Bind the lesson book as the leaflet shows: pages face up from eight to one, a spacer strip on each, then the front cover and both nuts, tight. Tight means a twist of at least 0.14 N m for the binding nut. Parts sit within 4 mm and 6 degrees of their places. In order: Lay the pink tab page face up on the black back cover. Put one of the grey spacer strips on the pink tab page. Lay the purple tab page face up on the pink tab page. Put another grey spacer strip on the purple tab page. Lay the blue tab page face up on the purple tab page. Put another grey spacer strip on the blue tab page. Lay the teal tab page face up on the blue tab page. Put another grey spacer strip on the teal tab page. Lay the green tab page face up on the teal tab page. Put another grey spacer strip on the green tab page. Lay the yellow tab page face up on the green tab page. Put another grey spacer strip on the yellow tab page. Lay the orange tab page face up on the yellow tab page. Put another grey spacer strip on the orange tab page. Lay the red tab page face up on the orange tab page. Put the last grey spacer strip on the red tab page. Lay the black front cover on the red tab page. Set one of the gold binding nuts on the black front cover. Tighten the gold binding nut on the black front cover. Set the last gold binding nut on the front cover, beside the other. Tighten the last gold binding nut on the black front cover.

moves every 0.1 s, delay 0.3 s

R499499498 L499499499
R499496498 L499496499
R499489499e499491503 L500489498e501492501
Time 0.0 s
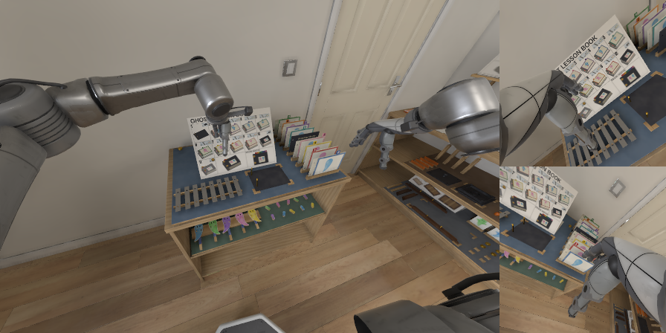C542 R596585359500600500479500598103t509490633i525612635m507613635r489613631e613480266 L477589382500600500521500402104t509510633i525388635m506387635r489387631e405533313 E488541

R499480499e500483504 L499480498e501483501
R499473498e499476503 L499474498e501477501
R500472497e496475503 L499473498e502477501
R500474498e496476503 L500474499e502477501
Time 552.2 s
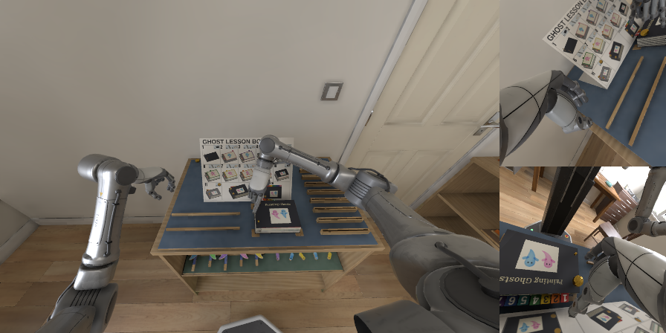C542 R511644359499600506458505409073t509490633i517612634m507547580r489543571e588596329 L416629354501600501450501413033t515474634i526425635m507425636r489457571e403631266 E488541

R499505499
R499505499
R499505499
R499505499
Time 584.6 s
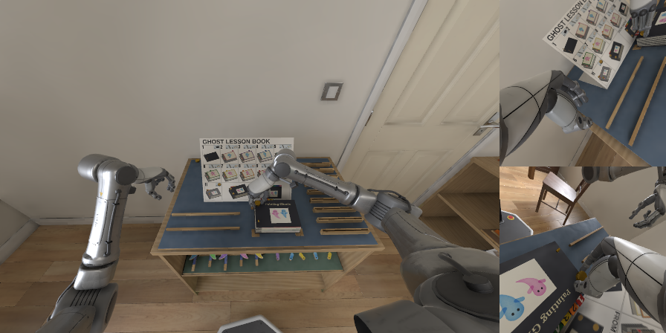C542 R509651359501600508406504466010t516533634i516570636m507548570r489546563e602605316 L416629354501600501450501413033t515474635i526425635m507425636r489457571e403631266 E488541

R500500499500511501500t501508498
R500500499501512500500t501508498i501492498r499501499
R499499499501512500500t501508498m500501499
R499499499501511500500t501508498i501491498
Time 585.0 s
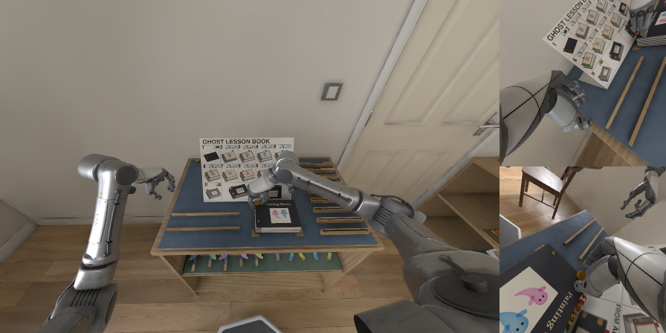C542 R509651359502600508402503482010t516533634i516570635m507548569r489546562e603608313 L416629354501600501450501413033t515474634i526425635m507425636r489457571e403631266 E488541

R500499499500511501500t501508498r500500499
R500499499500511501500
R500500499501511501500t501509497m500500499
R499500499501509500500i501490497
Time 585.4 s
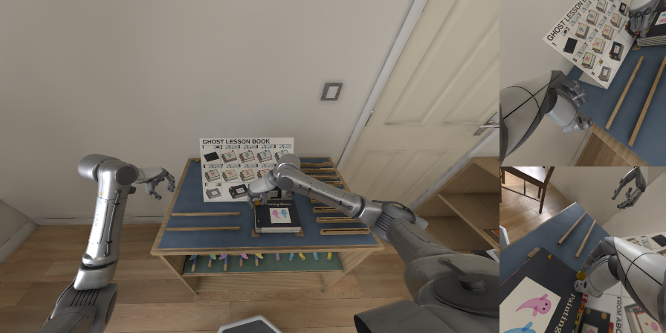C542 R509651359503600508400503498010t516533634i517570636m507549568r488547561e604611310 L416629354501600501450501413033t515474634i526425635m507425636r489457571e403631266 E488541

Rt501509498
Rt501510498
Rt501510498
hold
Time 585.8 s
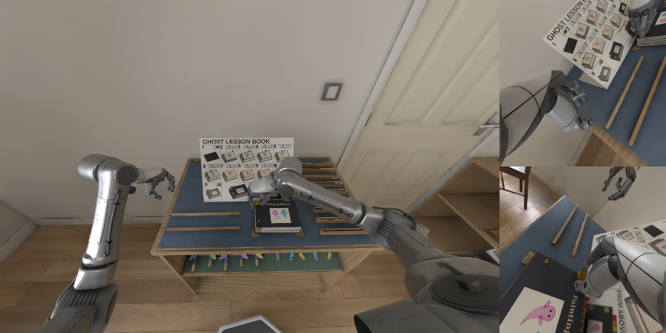C542 R509651359503600508401502512010t516533634i516570636m507549568r489546560e604614307 L416629354501600501450501413033t515474634i526425635m507425636r489457571e403631266 E488541

Rt501505499i501495499e504492505
Rt500500499i500500501
R501499500t500499500i500501500
hold
Rt500499500i500500499
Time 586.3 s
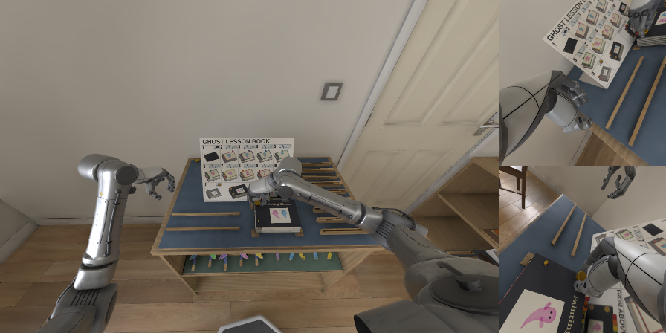C542 R509651359504600508401502514010t516532634i516569635m507549567r489546560e605613307 L416629354501600501450501413033t515474635i526425635m507425636r489457571e403631267 E488541

Rt500499500i500501500
Rt499495500i500505500m500500501r500500501
Rt499492500i500509500m500499506r500498505
Rt498490500i500511500r501497507
Rt498489500i500510500m500500506r501498507
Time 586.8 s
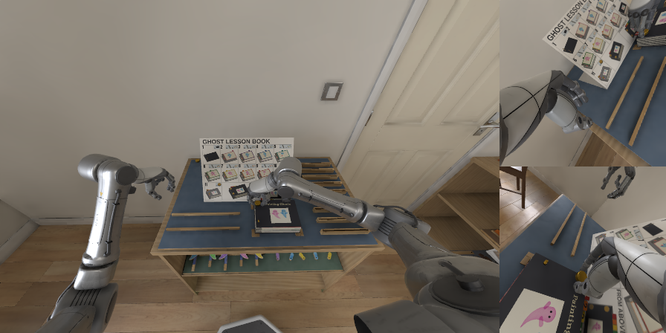C542 R509651359504600508401502514013t515530634i516571635m507549567r489546560e605612308 L416629354501600501450501413033t515474634i526425635m507425636r489457571e403631266 E488541

Rt498489500i500510500m500500506r500499505
Rt498489500i500510500m500499506r500500503
Rt498489500i500511500r500500502
Rt498490500i500510500
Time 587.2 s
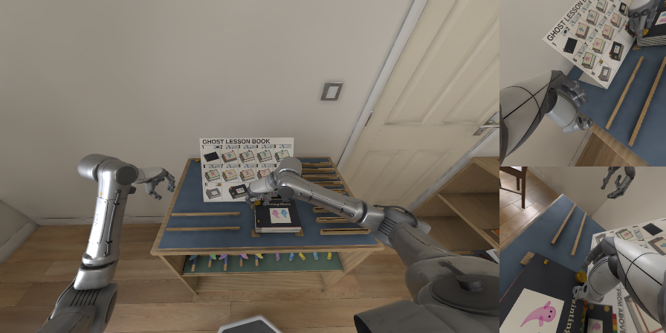C542 R509651359504600508401502514030t513519634i516583636m507548574r489544567e605612308 L416629354501600501450501413033t515474634i526425635m507425636r489457571e403631266 E488541

Rt498490500i500510500r500500501
Rt498490499i500510500
Rt498490499i500510499
Rt499491499i500508499
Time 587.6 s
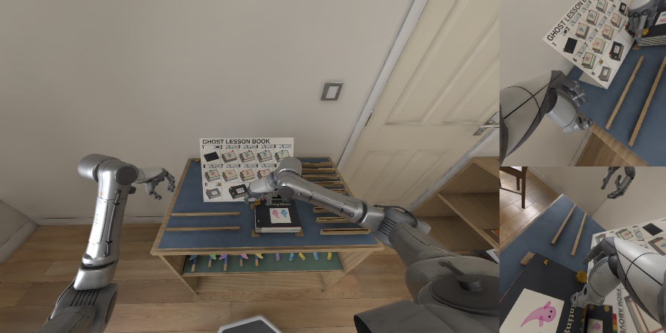C542 R509651359504600508401502514050t511505634i516597636m507547580r489543571e605612308 L416629354501600501450501413033t515474634i526425635m507425636r489457571e403631266 E488541

hold
hold
hold
hold
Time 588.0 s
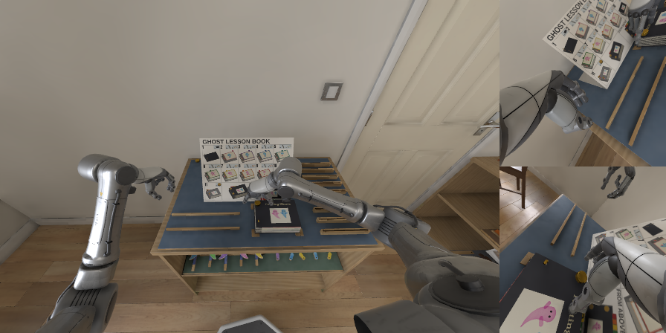C542 R509651359504600508401502514071t509492633i516611635m507547580r489543571e605612308 L416629354501600501450501413033t515474634i526425635m507425636r489457571e403631266 E488541

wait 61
R500499499499497500500t501505501i500497501
R500498499498494501500t501509501i500494501
R500497500497490501500t502510500i500491500
R500497500496488501500t502510500i500490500
R501497501495486501500t502510500i500491500
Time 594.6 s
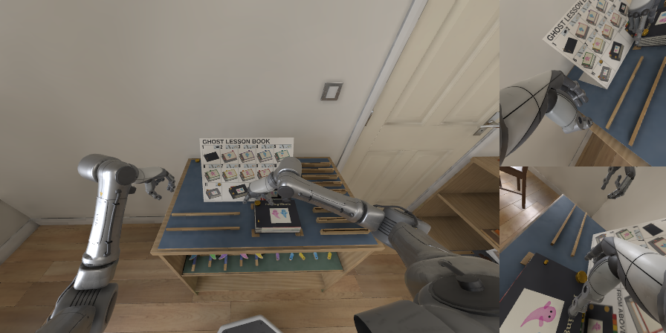C542 R509651359503600507401503513070t509491633i516609635m507547580r489543571e605612308 L416629354501600501450501413033t515474635i526425635m507425636r489457571e403631266 E488541

R501498500496484501500t502510500i500491500
R500497500497483501500t502510500i500490500
R500498499499483500500t502510500i500491499
R500498499499484500500t502510500i500490499
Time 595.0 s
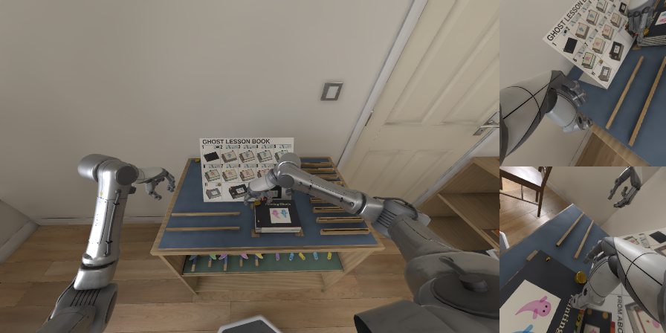C542 R509650359501600504400502499053t511503634i516598636m507547580r489543571e605607312 L416629354501600501450501413033t515474634i526425635m507425636r489457571e403631266 E488541

R500499499500484500500t501509500i500495500
R500500499500483500500t500501500i500496500
R500500499500483500500t500500501i500496500
R500499499500483500500t500501500
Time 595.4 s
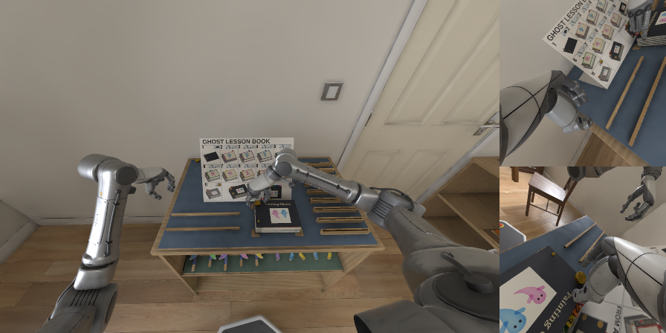C542 R509650359500600501404500473031t513518634i516584635m507547580r489543571e602603317 L416629354501600501450501413033t515474634i526425635m507425636r489457571e403631266 E488541

R499499499500483500500t500500499i500499500
R500500499500483499500t500506499i500495500m500500499r500500499
R500500500500484499500t500501500i500499500m500500501r499500500
R500499499500486499500t500503500i500498500m500500501r499500500
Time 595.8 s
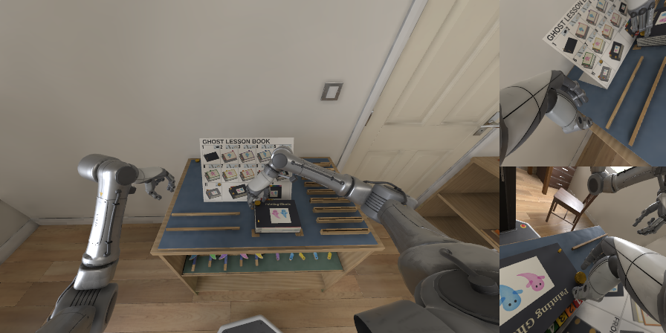C542 R509650359500600501412500453026t514520634i516579635m507547580r489543571e598601321 L416629354501600501450501413033t515474634i526425635m507425636r489457571e403631266 E488541

R500499499500488500500t500499500i500502500r500500501
R500500499500491500500
R500500499500493500500
hold
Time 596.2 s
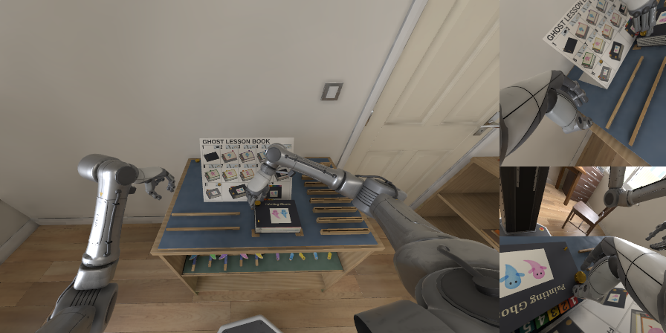C542 R509650359500600501425500434022t514524634i516577635m507547580r489543571e593599325 L416629354501600501450501413033t515474634i526425635m507425636r489457571e403631266 E488541

hold
hold
Rt501503500i500497500
Rt501504500i500496500
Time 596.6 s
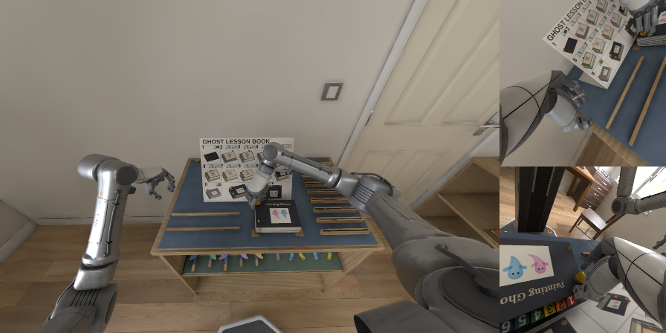C542 R509650359500600501434500425023t514523634i516578635m507547580r489543572e591598327 L416629354501600501450501413033t515474634i526425635m507425636r489457571e403631266 E488541

Ri500496500
Rt501503500i500496500
Rt501503500i500496500
Ri500496500
Rt501503500i500496500
Rt500498500i500496500
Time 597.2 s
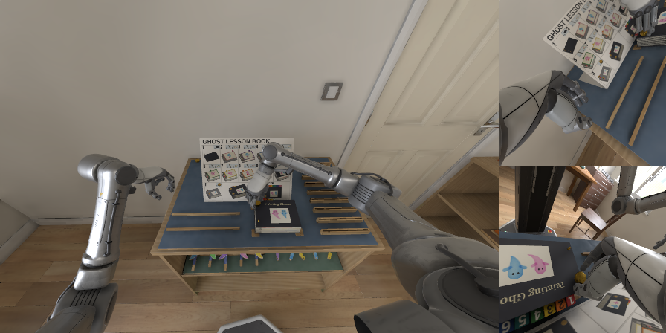C542 R509650359500600501434500425017t515527634i517574635m507547580r489543572e591598327 L416629354501600501450501413033t515474634i526425635m507425636r489457571e403631266 E488541

Ri500495500
Rt500500501i500499500
Rt501506499i501495498m500500499r500500499
Rt501512498i502490497m500500496r500500497
Rt501514496i502487495
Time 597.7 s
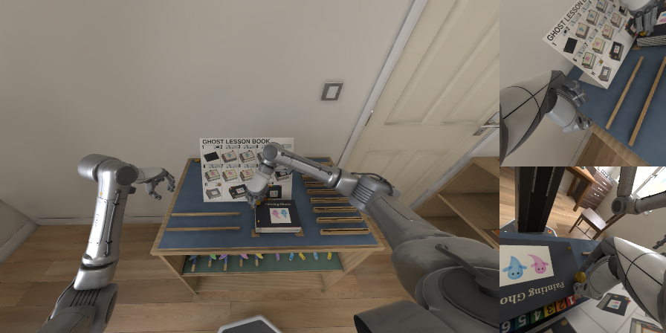C542 R509650359500600501434500425014t515527634i517568636m507547580r489543572e591598327 L416629354501600501450501413033t515474635i526425635m507425636r489457571e403631266 E488541

Rt501513497m500500496r500500497
Rt501513497i502486496m500500497r500500497
Rt501513497m500500497r500500497
Rt501513496m500500497r500500497
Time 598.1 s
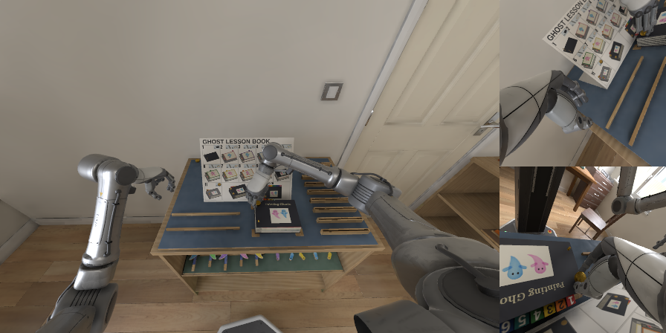C542 R509650359500600501434500425010t515530634i517567635m507547577r489543569e591598327 L416629354501600501450501413033t515474634i526425635m507425636r489457571e403631266 E488541

Rt501513497m500500497r500501497
Rt501513497m500500497r500501497
R500499499500512500500t501513497m500500497r500501497
R501500499500535499500t501513497m500501497
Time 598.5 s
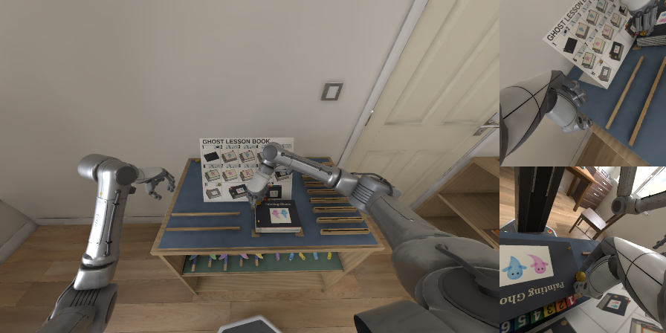C542 R509650359500600501434500425010t515530634i517567635m507547573r489544565e591598327 L416629354501600501450501413033t515474634i526425635m507425636r489457571e403631266 E488541

R501500499500552500500t501514497r500501498
R502500499501558500500t501513497i501487496
R502500499501559501500t501513497r500502499
R501501498501560501500t501512496
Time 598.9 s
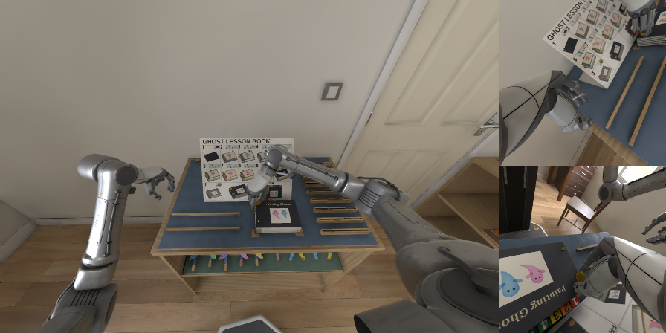C542 R509650359501600500414501448010t515530634i518567635m507548569r489545562e595600324 L416629354501600501450501413033t515474635i526425635m507425636r489457571e403631266 E488541

R500501498501560501500t500512496
R500501498501560501500t500511497
R501501498501560500500t500511497
R501501498501559500500t500511497
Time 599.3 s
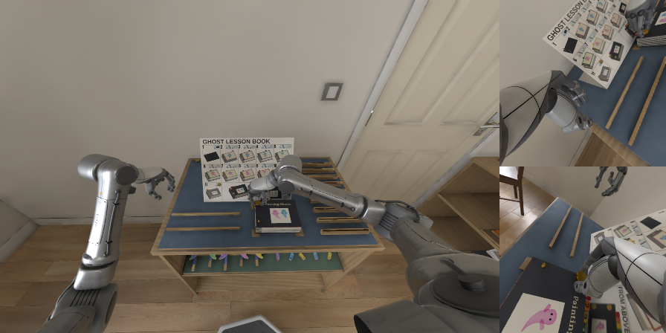C542 R509650359501600500402501518010t515532634i516568636m507548568r489547560e606609310 L416629354501600501450501413033t515474634i526425635m507425636r489457571e403631266 E488541

R500501498501560499500t500511497
R500501498501560498500t500511497
R500501497501548498500t500511497
R500501497501525498500t500511497
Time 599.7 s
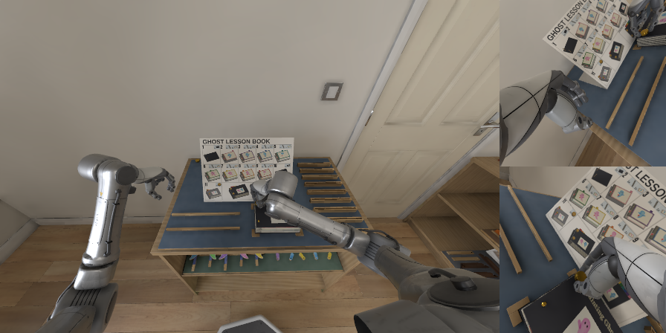C542 R509651359499600499457500590010t516532634i516568636m507548568r489547560e596628297 L416629354501600501450501413033t515474634i526425635m507425636r489457571e403631266 E488541

Rt500510497
Rt500510497
Rt500510497
R501499499500500500500t500510498
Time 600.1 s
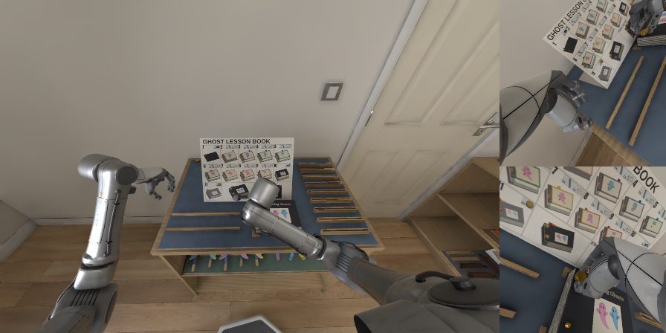C542 R509651358499600500509500600010t516532633i516568636m507548568r489547560e576638292 L416629354501600501450501413033t515474634i526425635m507425636r489457571e403631266 E488541

Rt499510498
Rt500511498i503484495
Rt500511497
R501499499500500500500t499511497
Rt499511497i502485495
Rt500511497
Rt500511497i502485495
Rt500512497
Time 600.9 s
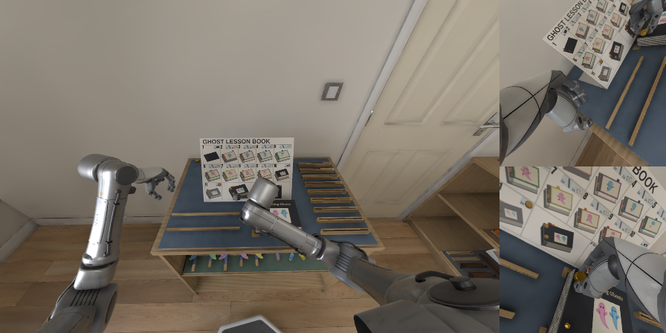C542 R509650359499600501509499600010t515531634i517567636m507548568r489547560e575638293 L416629354501600501450501413033t515474634i526425635m507425636r489457571e403631266 E488541

Rt500506499i501493498
Rt500501500i500500501
Rt500499500i500501500
hold
Rt500499500i500500499
Rt500499500i500501500
Rt499495500i500505500m500500501
Rt499495500i499507500m500499506r500498505
Ri499505500m500498508
Rt500499500m499499508r500499506
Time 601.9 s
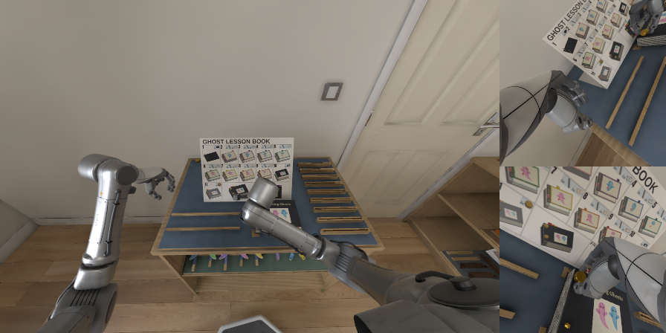C542 R509650359499600501509500600014t515529634i517570636m507548568r489547560e575638293 L416629354501600501450501413033t515474634i526425635m507425636r489457571e403631267 E488541

Rt500501500m499500505r500499506
hold
Rm500501502r500499503
Rr500499502
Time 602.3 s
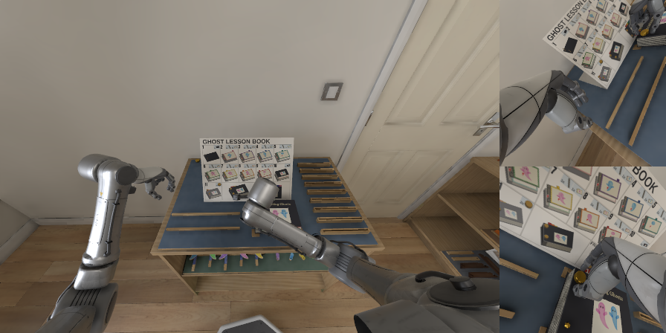C542 R509650359499600501509500600020t514525634i516576636m507546577r489545567e575638293 L416629354501600501450501413033t515474634i526425635m507425636r489457571e403631267 E488541

hold
R500500499500487499500m500500501
R500501498499465499500
R501501497499448500500
R502500498500442501500e562464516
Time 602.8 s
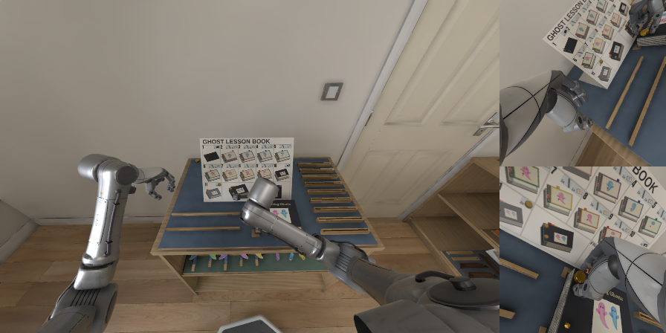C542 R509650359499600501508500600020t514526634i516577636m507547579r489543571e575638293 L416629354501600501450501413033t515474634i526425635m507425636r489457571e403631267 E488541

R502499499500441501500
R501499499499440501500t500499500i500498499
R501499499499440502500
R501499500499441502500e516448537
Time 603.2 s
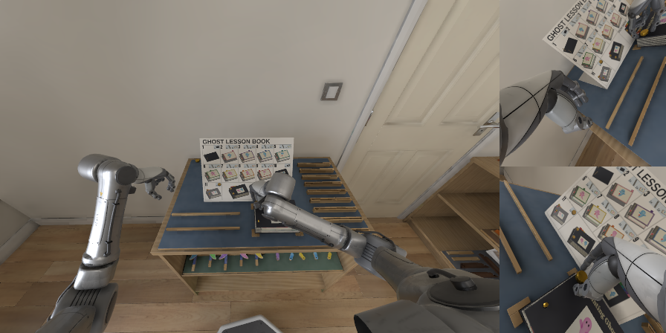C542 R509651359502600500441501581019t515526634i516577636m507547580r489543571e593629297 L416629354501600501450501413033t515474634i526425635m507425636r489457571e403631267 E488541

R502499500499441502500
R501498500498441501500e481465539
R500498500498441501500t500498500
R499498499498440501500
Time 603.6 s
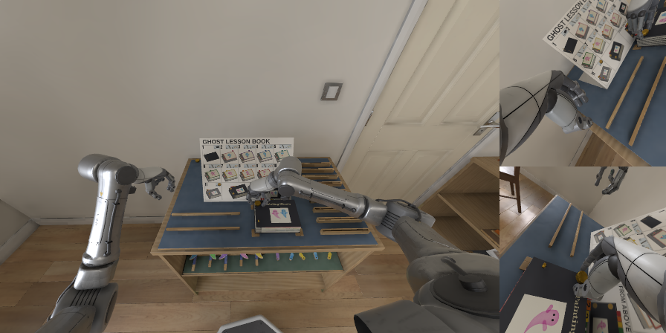C542 R509651359502600501401502510019t515526634i516575635m507547580r489543571e607608311 L416629354501600501450501413033t515474635i526425635m507425636r489457571e403631267 E488541

R499498499499452501500
R499498499499475500500t500499501
hold
Rt500501500
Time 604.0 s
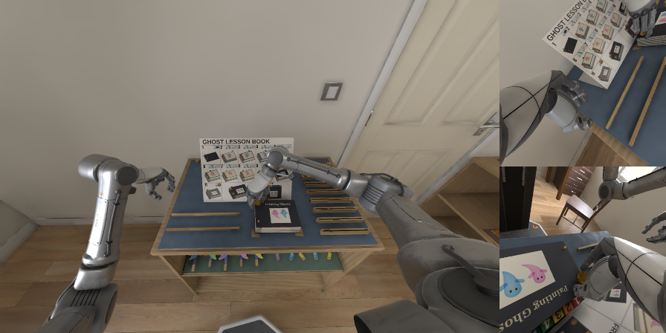C542 R509651359500600501425501434020t514525634i516575635m507547580r489543571e597596325 L416629354500600501450501413033t515474634i526425635m507425636r489457571e403631266 E488541

hold
Rt501505500i500498501
Rt501505500i500497500
Rt501505500i500495500
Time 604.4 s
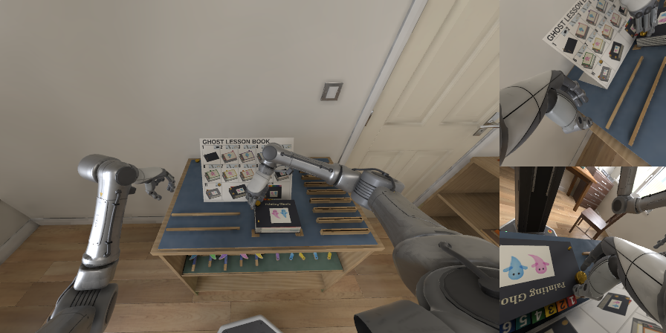C542 R509651359500600501434500425020t514525635i516575635m507547580r489543571e592595328 L416629354501600501450501413033t515474634i526425635m507425636r489457571e403631266 E488541

Rt501505500i500494500
Rt500499500
Rt500499500i500495500
Ri501494500
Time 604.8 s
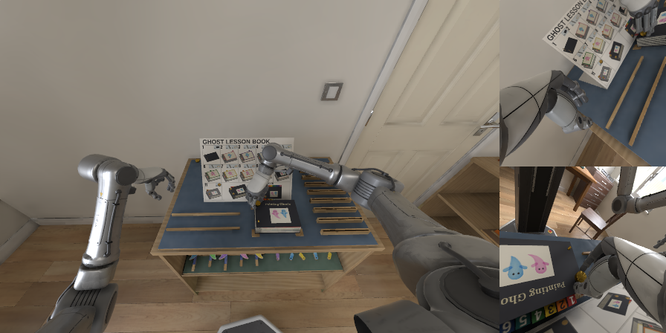C542 R509651359500600500434501425013t515530634i517572635m507547580r489543571e592595328 L416629354501600501450501413033t515474634i526425635m507425636r489457571e403631266 E488541

Ri500496500
Rt501506499i501494498r500500499
Rt501512497i501490496m500500497r500500497
Rt501515496i502486495
Rt501512497i502489497m500500496r500500497
Rt500506498i501493498m500500497r500500497
R500499499500512500500t500506499m500500497r500500497
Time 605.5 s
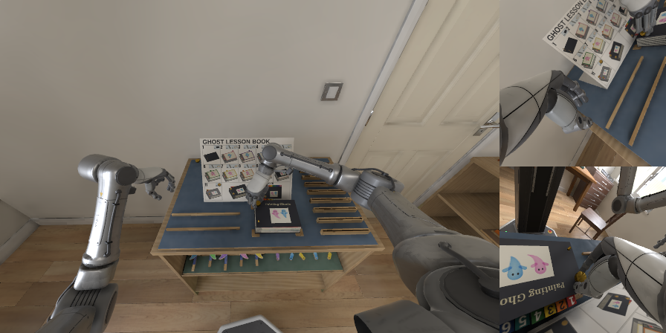C542 R509651359500600500434500425011t515530634i517567636m507547579r489543570e592595328 L416629354501600501450501413033t515474634i526425635m507425636r489457571e403631266 E488541

R501500499500534500500t500506499i501493498m500500497r500500497
R501500499501552500500t501508498m500500497r500501497
R502500499501559500500t501509498i501492498m500500497
R501500499501560501500t500510498i501489497m500500497r500501498
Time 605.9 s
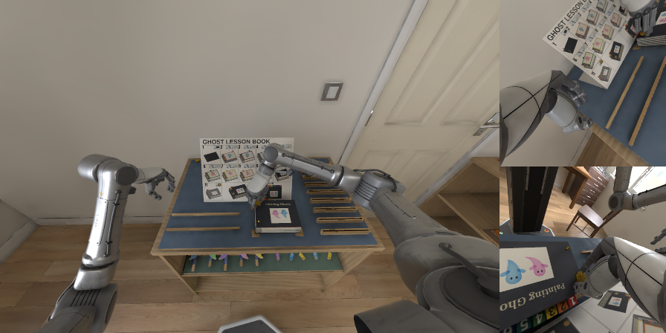C542 R509651359501600500426501433011t515529634i517567635m507547575r489543566e593595328 L416629354501600501450501413033t515474634i526425635m507425636r489457571e403631266 E488541

R501500498501560502500t501510498i502487496m500500497r500501498
R500500498501559501500t500511497i502485495m500501497r500501498
R500501498501559501500t501512497i503484495r500501498
R500501498502560500500t500512497r500501499
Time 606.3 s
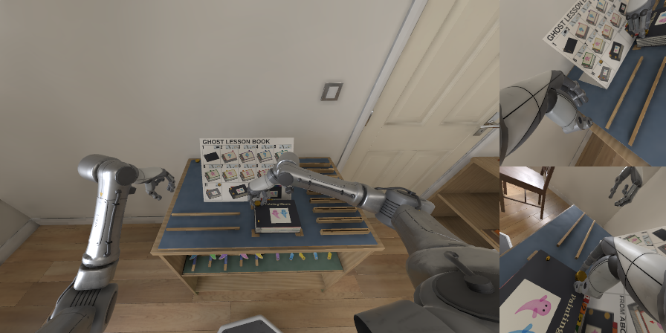C542 R509651359502600500400502508010t515531634i516568636m507548571r489545563e607601316 L416629354501600501450501413033t515474634i526425635m507425636r489457571e403631266 E488541

R501500498502560500500t500512497r500501499
R500501498501560499500t500512497
R500501498501560499500t500512497
R500501498501548499500t501512496i501485495
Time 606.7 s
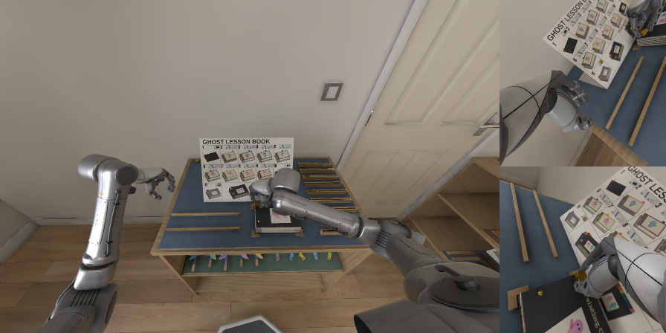C542 R509651359500600499431501572010t516532634i518568636m507548568r489546560e603619302 L416629354501600501450501413033t515474634i526425635m507425636r489457571e403631266 E488541

R500501497501525498500t501512496
R500501498500508498500t500512497
Rt501512497
Rt501512497
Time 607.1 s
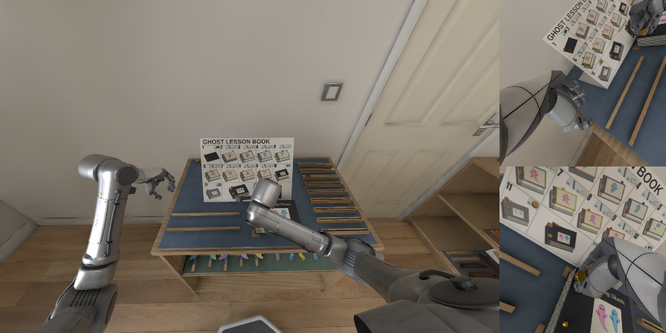C542 R509651359498600500502500600010t516532634i518568636m507548568r489546560e581635295 L416629354501600501450501413033t515474635i526425635m507425636r489457571e403631266 E488541

R501499499500500500500t501512497
Rt501512497
Rt501512497
Rt501513497
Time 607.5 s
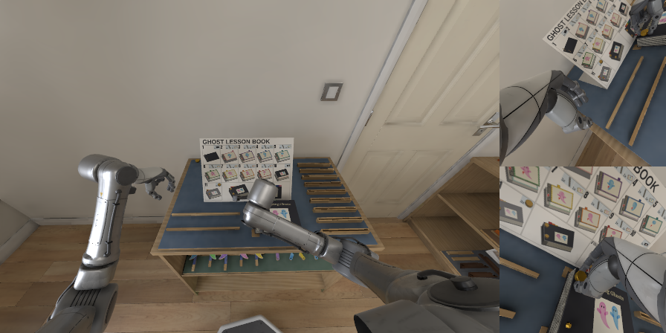C542 R509651358500600501510500600010t515532634i517568636m507548568r489546560e578635295 L416629354501600501450501413033t515474634i526425635m507425636r489457571e403631266 E488541

Rt501513497
Rt501513496
Rt501513496
Rt501513496
Rt500509498i501489497
Rt500503499i500497499
Rt500499500i500501500
hold
Rt500499500
Rt500499500i500501500
Rt500497500i500503500
Rt499495500i500507500m500500502r500499504
Rt499496500i499508499m500499506r500497507
Rt500498500i499507499m500500506r500497507
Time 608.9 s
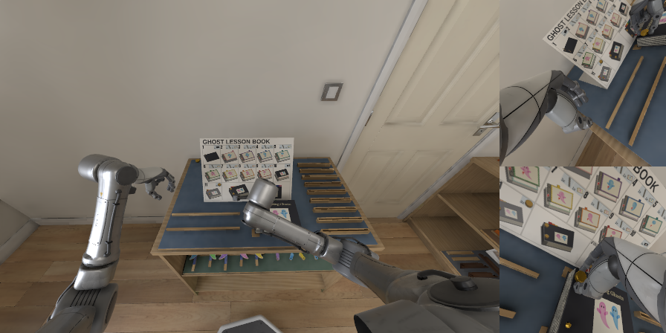C542 R509651358499600500509500600013t515530634i517570636m507548568r489546560e578636295 L416629354501600501450501413033t515474635i526425635m507425636r489457571e403631266 E488541

Ri500502500m500500507r500499506
Ri500499500m500500506r500500504
Ri500497500m500499505r500500503
Ri500498500m500500502
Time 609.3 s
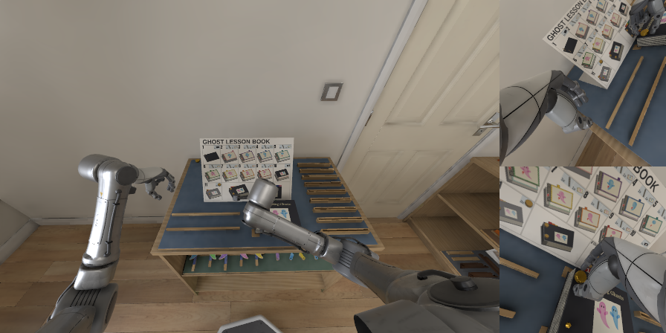C542 R509651358499600500510500600021t514525634i516578635m507548573r489543567e578636295 L416629354501600501450501413033t515474634i526425635m507425636r489457571e403631266 E488541

Rm500500501
R500499499500495500500
R500500499500474499500
R501501498500453499500
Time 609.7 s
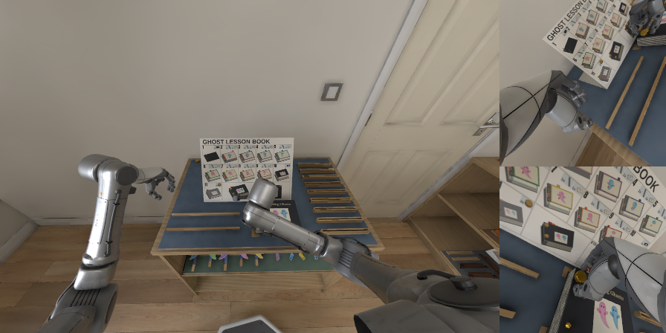C542 R509651358499600500510500600020t514525634i516576635m507547580r489543571e578636295 L416629354501600501450501413033t515474634i526425635m507425636r489457571e403631266 E488541

R502501498500443500500e562464514
R502500498499441501500
R502500499499440501500t500503500i500496500
R502500500499440501500t500507499i501492499m500500497r500501497
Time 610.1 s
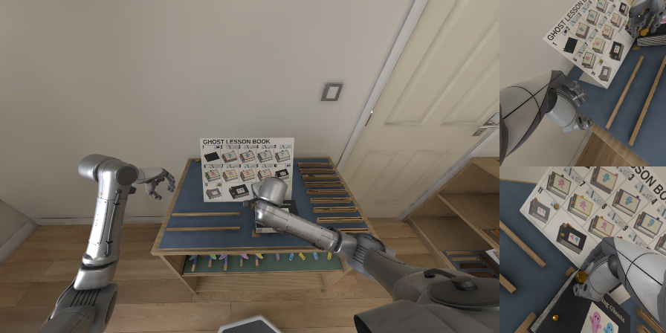C542 R509651358501600500476500597020t515526634i516577635m507547580r489543571e588631297 L416629354501600501450501413033t515474634i526425635m507425636r489457571e403631267 E488541

R502500501499441502500t500509498i501491498r500500497e520443535
R502500501499441502500t499495501i499503501m499500501r500500501
R502499501499441502500t499492502i499507501e486461537
R501499501499441501500t498491502
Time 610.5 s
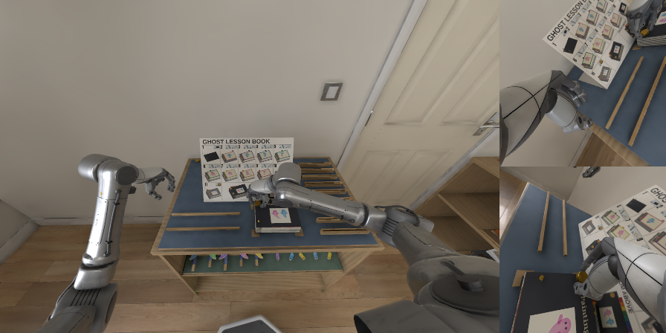C542 R509651358503600500412502547014t515529633i517573635m507547579r489544570e607611308 L416629355501600501450501413033t515474634i526425635m507425636r489457571e403631267 E488541

R500500500498441501500t499492501i500502500m500500501
R499500500498445501500t499493501
R499500500498465500500
R499500499499486500500
